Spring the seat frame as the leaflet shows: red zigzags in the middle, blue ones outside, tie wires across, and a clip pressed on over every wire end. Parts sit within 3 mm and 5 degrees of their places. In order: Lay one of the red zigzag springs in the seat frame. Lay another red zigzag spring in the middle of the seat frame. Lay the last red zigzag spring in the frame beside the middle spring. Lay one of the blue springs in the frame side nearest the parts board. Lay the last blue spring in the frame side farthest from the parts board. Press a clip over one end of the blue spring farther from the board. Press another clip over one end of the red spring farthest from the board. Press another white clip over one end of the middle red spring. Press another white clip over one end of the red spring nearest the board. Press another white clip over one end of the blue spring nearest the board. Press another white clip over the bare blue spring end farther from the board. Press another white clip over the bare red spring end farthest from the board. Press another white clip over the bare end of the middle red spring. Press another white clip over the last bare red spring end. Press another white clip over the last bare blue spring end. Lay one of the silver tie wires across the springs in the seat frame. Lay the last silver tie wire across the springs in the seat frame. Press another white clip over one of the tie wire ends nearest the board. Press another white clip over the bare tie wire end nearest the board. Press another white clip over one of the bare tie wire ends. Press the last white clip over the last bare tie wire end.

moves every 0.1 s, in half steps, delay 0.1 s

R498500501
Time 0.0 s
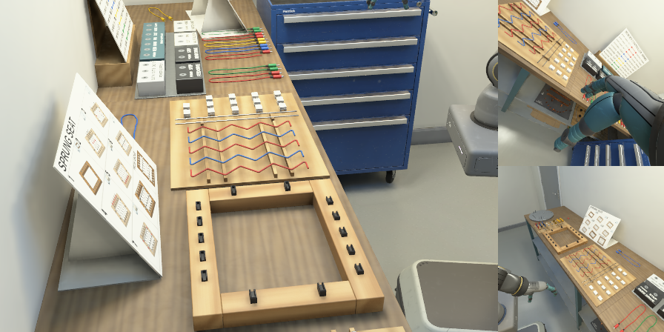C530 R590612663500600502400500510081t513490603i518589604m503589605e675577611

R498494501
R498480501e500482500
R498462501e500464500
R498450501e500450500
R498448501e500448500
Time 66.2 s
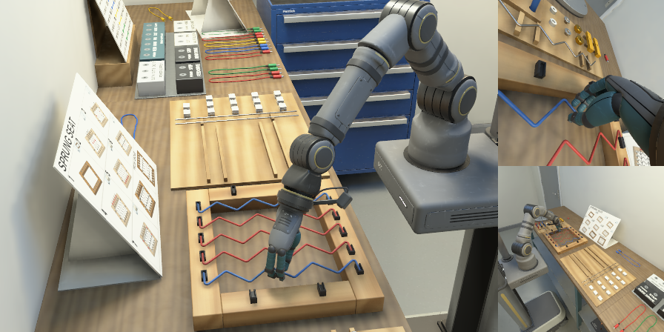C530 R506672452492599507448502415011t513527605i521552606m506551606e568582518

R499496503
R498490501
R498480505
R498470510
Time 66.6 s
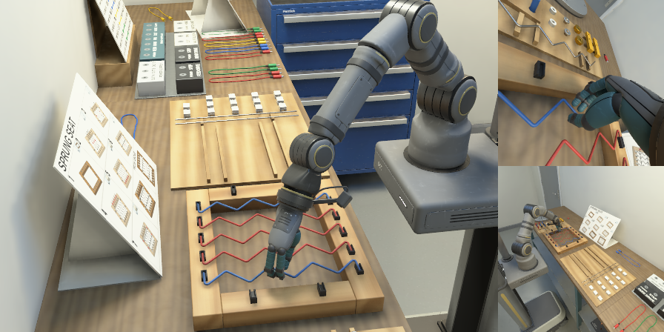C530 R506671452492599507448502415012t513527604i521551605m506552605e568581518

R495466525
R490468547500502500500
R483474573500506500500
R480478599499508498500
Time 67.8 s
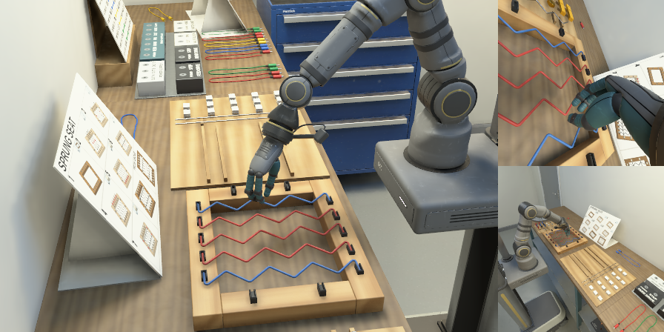C530 R498661500495600506433501426012t513527604i521551605m506552605e575570542

R486496637499522498500
R488498638497524499500
R490498637497524499500
R490498637497524499500
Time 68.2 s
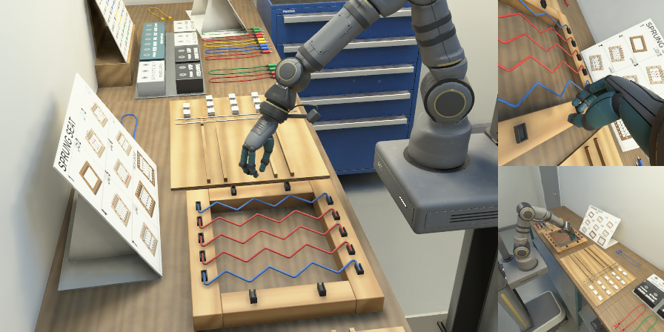C530 R495661524496600505423500436012t513527604i521551605m506552605e578569548

R492498636500524500500
R493498638499524498500
R495500637499524498500
R493500638499524498500
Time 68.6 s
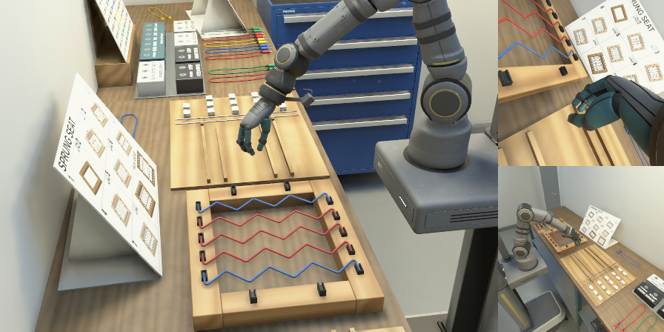C530 R494660548497600505415500448012t513527604i521551605m506552605e580569552

R496502639499524498500
R496502639497524499500
R497504638498522501500
R501506636500522500500
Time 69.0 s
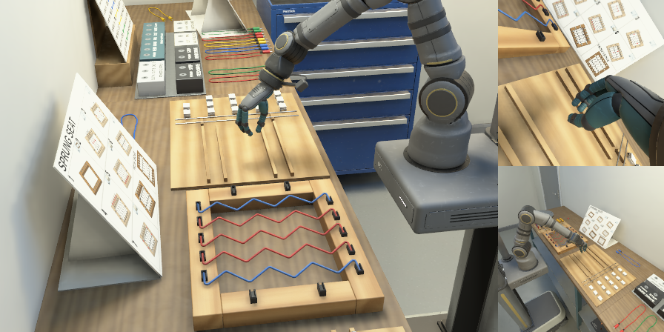C530 R493661572499600504408500460012t513527604i521551605m506552605e577570558

R503508635500522500500
R503510635499522498500
R503512635499520498500
R506512633499518498500
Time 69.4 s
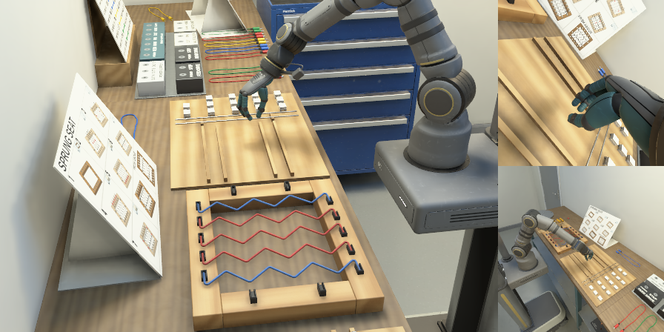C530 R494662595499600503404500472012t513527604i521551605m506552605e574574565

R509514634500516500500
R511516633498516501500
R511520629498514501500
R511522620500512500500
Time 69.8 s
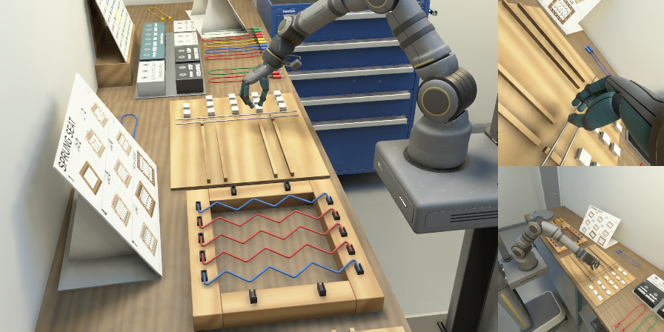C530 R495665619500600502402500482012t513527604i521551605m506552605e569580575

R511524602
R509526580501506502500
R505526555
R504524534
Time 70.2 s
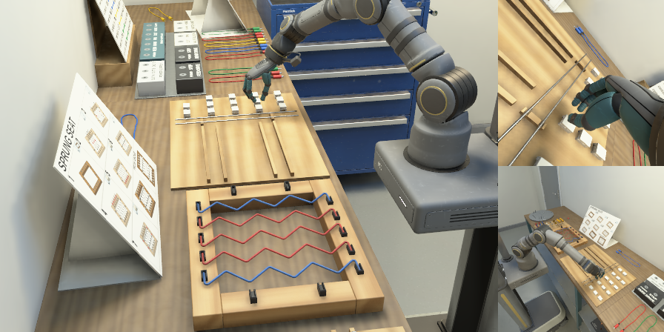C530 R497669636500600501401500487012t513527604i521551605m506552605e566589584

R499518516
hold
hold
R500500500
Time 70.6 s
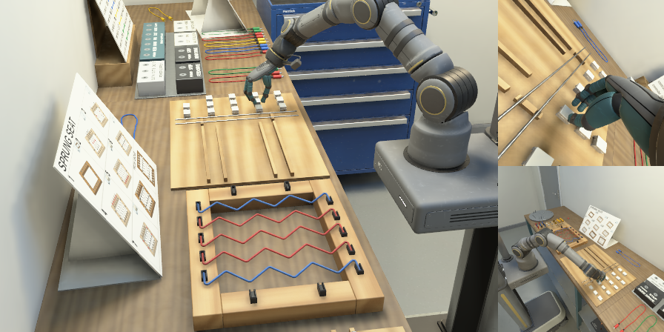C530 R497672639500600501401500487012t513527604i521551605m506552605e566593588

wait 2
R499502498t500494500i499506500m500506500
R498506496t500491500i499510500m500509500
R500514496t500491500
R500520496502498499500
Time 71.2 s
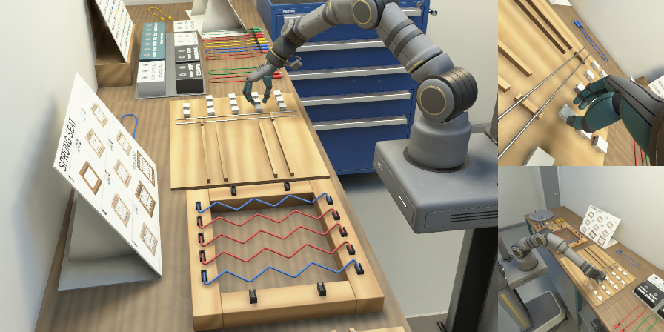C530 R497673639500600502401500487024t513521604i520558605m506558605e566593588

R501522497
R500520500
R500514500
R500510500
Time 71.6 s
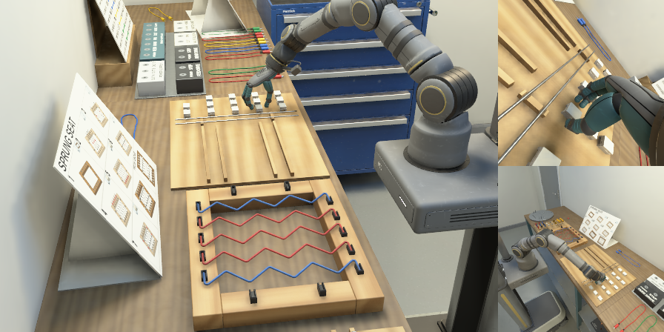C530 R497676639500600502401500486031t513518604i520561605m506561605e565594588

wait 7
R499500498
hold
hold
hold
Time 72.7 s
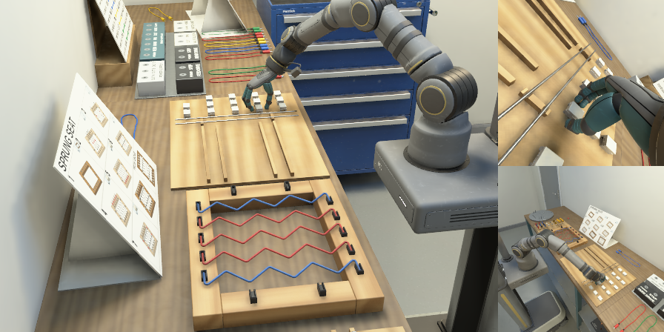C530 R497677639500600502401500486031t513517604i520561605m506561605e565595589

Rt500503500i500499500m500497500
Rt500505500i500497500m500495500
Rt500505500
Rt500505500i500497501m500495500
Rt500504500i500497500m500495500
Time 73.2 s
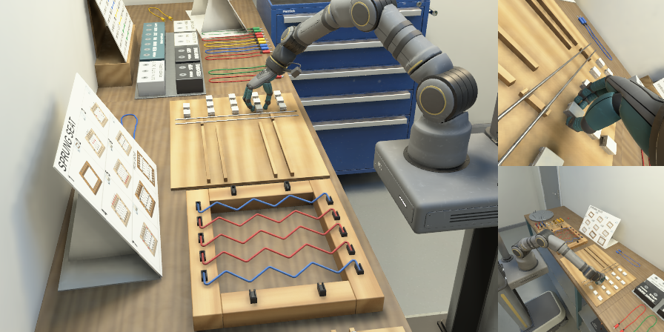C530 R497677638500600502401500486023t513522604i520559605m506556605e565595589

Rt500504500i500496500m500495500
Rt500504500i500495500m500495500
Rt500499500m500500499
Ri500496500m500501499
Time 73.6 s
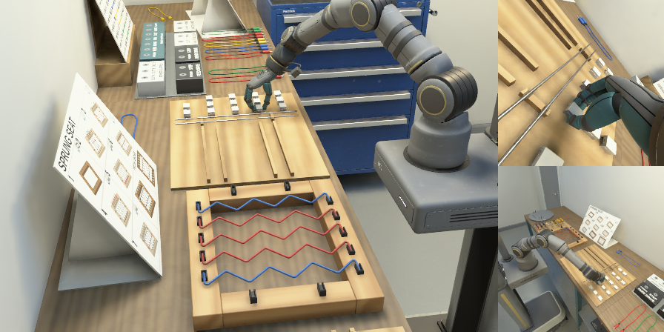C530 R497677638500600502401500486017t513524605i520555605m506553606e565595589

Ri500495500
R499498498i500497500
R499492498t501509498i500498499m500497499
R499484498t502517495i499495498m499493498
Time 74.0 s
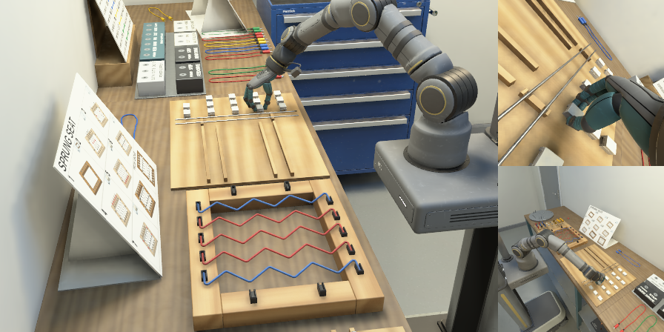C530 R497677638500600502401500486018t513522605i520552606m506554605e565595589

R499472494t502522493i499492497m499491497
R497460486t502519494
R493450463i499490496
R489448438m500491496
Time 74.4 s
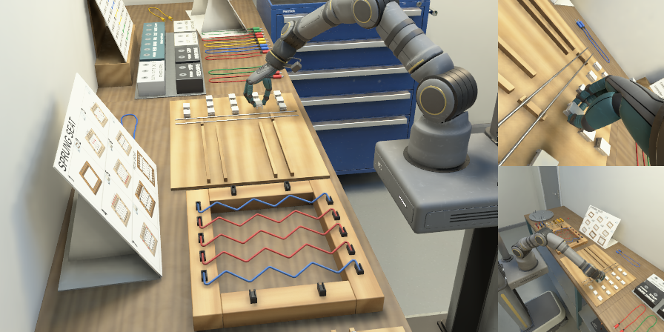C530 R497672637500600502401500486014t513526604i520552605m505553605e566592587

R487452411
R485458389
R482464375
R481470369
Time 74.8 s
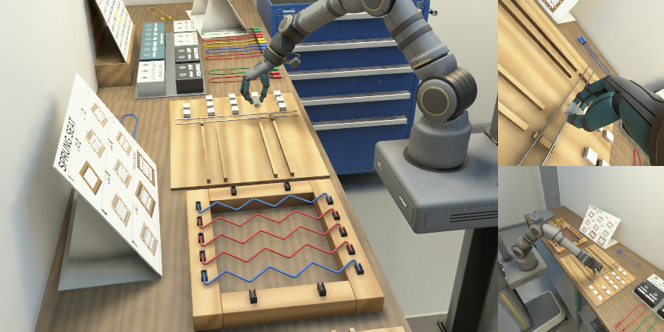C530 R495664622500600503401500487014t513526604i521552605m506552605e568583578

R480476367
R480480367
R480484367
R479486365
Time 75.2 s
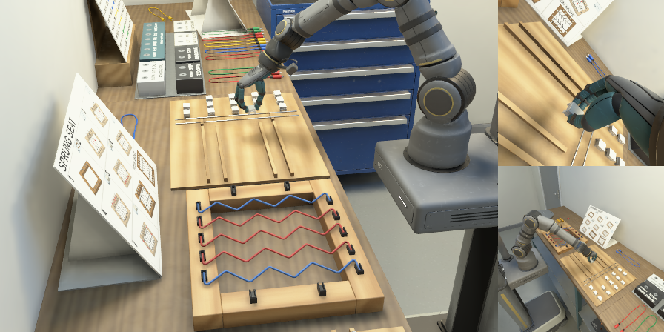C530 R492660598500600503401500487014t513526604i521552605m506552605e573575567

R481488364
R481490364
R482492366
R480494367
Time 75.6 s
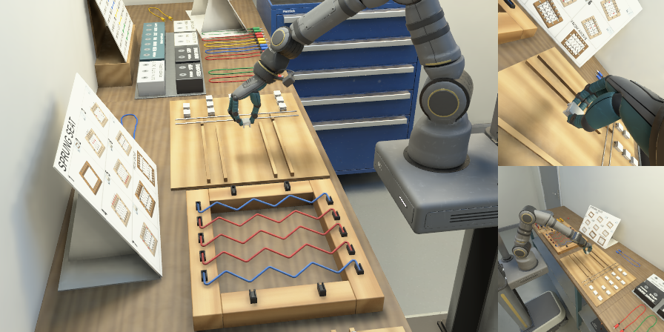C530 R488658575500600503401500486014t513526604i521552605m506552605e576571557

R479494365
R479496365
R479496365
R478496366
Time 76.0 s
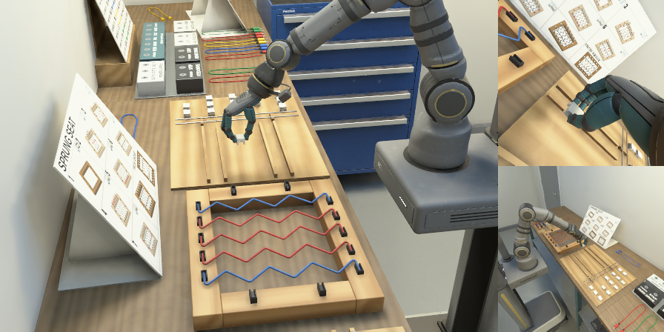C530 R485658551500600503401500486014t513526604i521552605m506552605e577569550

R478498363
R480498362
R482498361
R482498361499500503500e489520420
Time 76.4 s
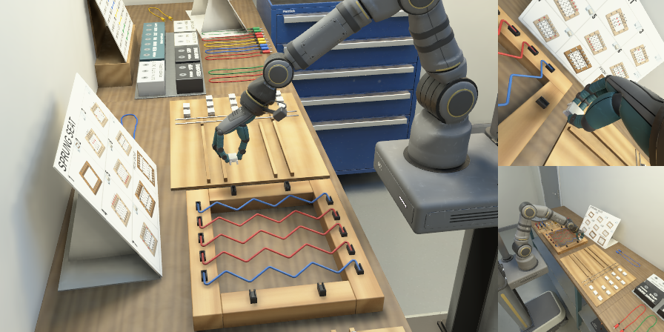C530 R482657528500600503401501486014t513526604i521552605m506552605e575570540

R480500362
R479502360
R478502363
R479504365
